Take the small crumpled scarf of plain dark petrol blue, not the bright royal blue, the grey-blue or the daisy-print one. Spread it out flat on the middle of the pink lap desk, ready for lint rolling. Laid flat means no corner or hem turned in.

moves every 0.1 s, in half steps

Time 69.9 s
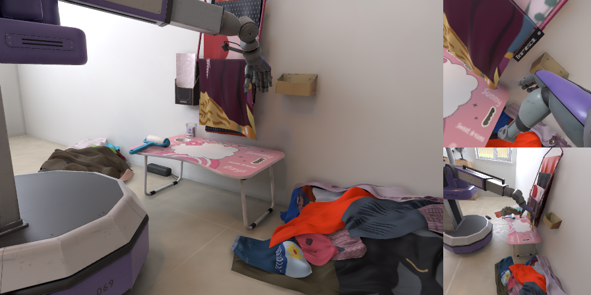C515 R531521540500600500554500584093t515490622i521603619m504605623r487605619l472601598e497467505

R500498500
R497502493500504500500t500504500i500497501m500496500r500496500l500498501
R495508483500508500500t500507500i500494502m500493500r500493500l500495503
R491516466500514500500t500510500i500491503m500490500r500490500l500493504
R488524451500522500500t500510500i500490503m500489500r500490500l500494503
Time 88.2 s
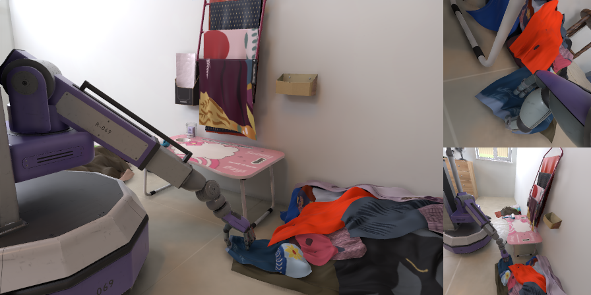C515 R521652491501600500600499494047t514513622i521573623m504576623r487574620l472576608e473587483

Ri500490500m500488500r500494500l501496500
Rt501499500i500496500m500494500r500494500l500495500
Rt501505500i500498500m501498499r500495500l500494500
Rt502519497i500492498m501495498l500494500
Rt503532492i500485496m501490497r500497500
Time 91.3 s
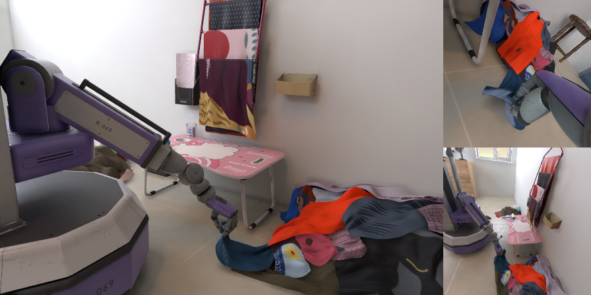C515 R508633480502600500600498494003t516536620i520554621m504554623r487548619l472550606e458569473

R493488491
hold
hold
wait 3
R500498500
R500492500e500492500
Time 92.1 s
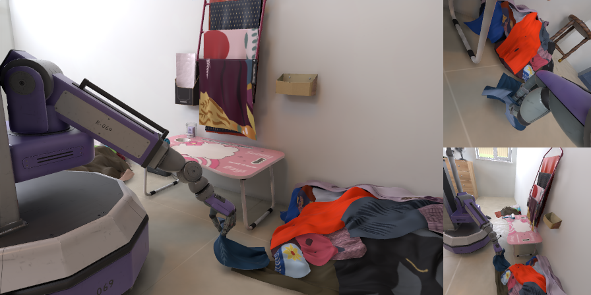C515 R507631479502600500600498494003t516536620i520554621m504554623r487548619l472550606e458568472

R500482500
R500474500e500474500
R500468500e500468500
R500458500e502458498
R500454500e500456500
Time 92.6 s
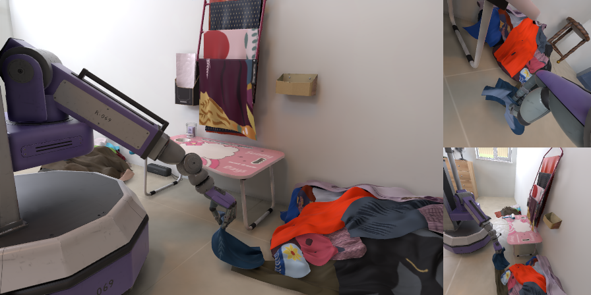C515 R507625479502600500600498494003t516536620i520554621m504554623r487548619l472550606e458560472

R500450500e498452500
R500450500e500452500
R500458500e500460500
R500468500e500468500
R500466500e500466500
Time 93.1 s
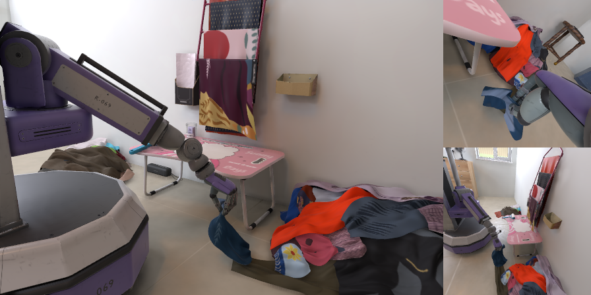C515 R507613479502600500600498494003t516536620i520554621m504554623r487548619l472550606e457549472

R500456500e500456500
R500452500e500452498
R500450500e500452500
R500458500e500458500
R500458500e500458500
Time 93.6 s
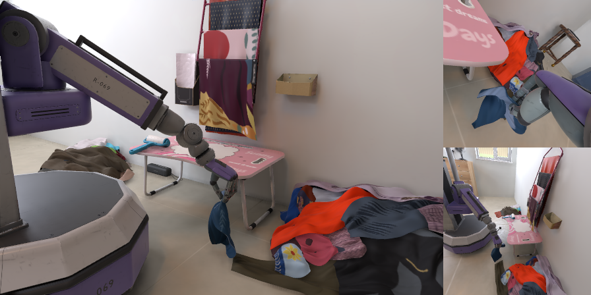C515 R507601479502600500600498494003t516536620i520554621m504554623r487548619l472550606e457538472

R500454500e500456500
R500458500e500460500
R500464500e500464500
R500462500e500462500
R500458500e500458500
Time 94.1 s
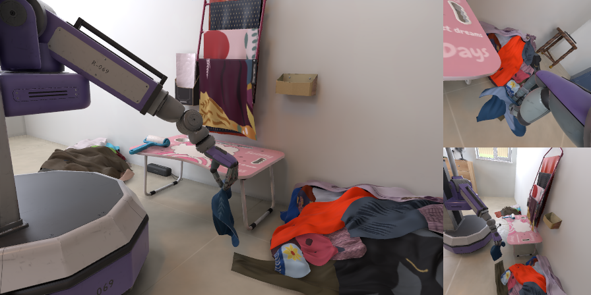C515 R507590479502600500600498494003t516536620i520554621m504554623r487548619l472550606e457527472

R500454500e500454500
R500454500e500454500
R500448500e500450500
R500456500e500456500
R500456500e500456500
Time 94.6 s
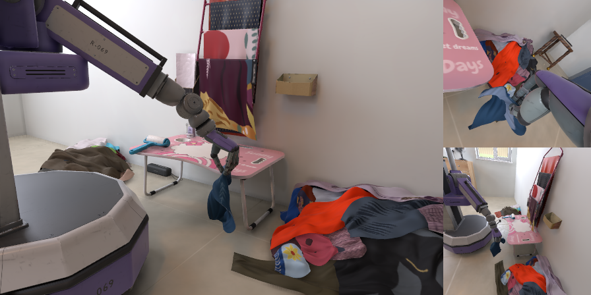C515 R507578479502600500600498494003t516536620i520554621m504554623r487548619l472550606e457515472

R500454500e500454500
R500452500e500452500
R500452500e500454500
R500458500e500460500
R500466500e500466500
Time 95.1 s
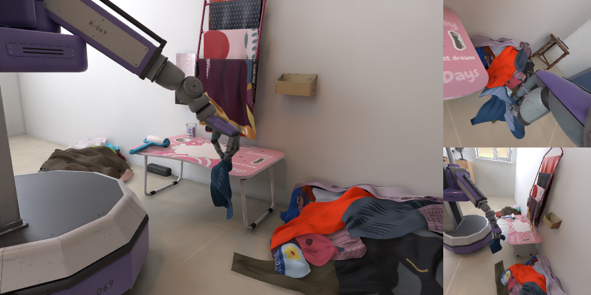C515 R507567479502600500600498494003t516536620i520554621m504554623r487548619l472550606e457503472

R500462500e500462500
R500456500e500456500
R500452500e498452498
R500458500e500458500
R500464500e500462500
